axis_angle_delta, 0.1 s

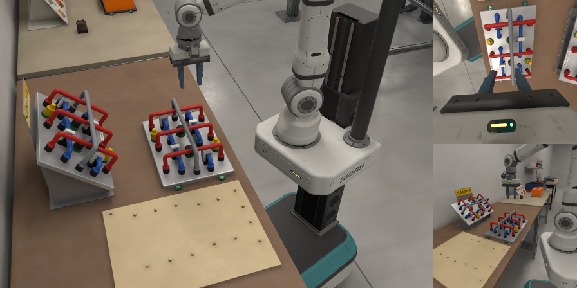R 371 -179 248, 1 0 -100, 94 -35 1, 43. Base. Camera 1025 783 978, -47 -60 -64, -79 62 0

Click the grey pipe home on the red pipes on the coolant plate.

position: -0.1 0.1 0.3; rotation: 0.46 0.88 0.06 0.2; gripper: 6.0
base: 0.0 0.0 0.0
